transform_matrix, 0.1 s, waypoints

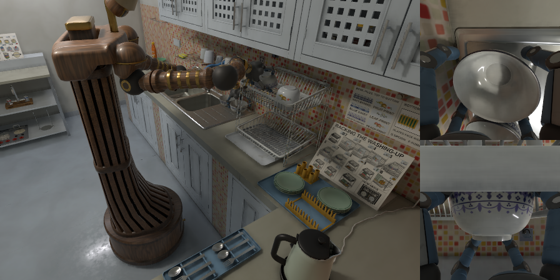R 902 -74 441, 87 23 -44, 13 76 64, 121, tips 0 -98 177, 102 5 178, 0 43 179, -38 6 178. L 914 339 56, 25 6 -97, -48 -86 -18, 152, tips 0 88 179, 87 0 179, 0 -83 179, -87 0 179. Base. Camera 78 -1462 980, 25 80 -54, 95 -31 0
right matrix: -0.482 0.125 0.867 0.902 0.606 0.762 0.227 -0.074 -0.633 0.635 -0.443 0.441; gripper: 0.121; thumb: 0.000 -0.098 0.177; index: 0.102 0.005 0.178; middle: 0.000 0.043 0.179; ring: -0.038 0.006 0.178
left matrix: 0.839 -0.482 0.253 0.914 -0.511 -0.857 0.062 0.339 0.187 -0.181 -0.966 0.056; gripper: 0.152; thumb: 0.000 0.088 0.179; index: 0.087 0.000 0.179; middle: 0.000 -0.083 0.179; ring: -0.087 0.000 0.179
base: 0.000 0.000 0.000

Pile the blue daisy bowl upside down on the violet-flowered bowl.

right matrix: -0.632 0.276 0.724 0.895 0.566 0.803 0.187 -0.075 -0.529 0.528 -0.664 0.401; gripper: 0.108; thumb: -0.001 -0.069 0.180; index: 0.068 0.009 0.181; middle: 0.005 0.008 0.162; ring: -0.010 0.004 0.165
left matrix: 0.838 -0.481 0.256 0.913 -0.511 -0.857 0.063 0.339 0.190 -0.183 -0.965 0.055; gripper: 0.137; thumb: 0.000 0.081 0.179; index: 0.077 0.000 0.179; middle: 0.000 -0.074 0.179; ring: -0.080 0.000 0.179
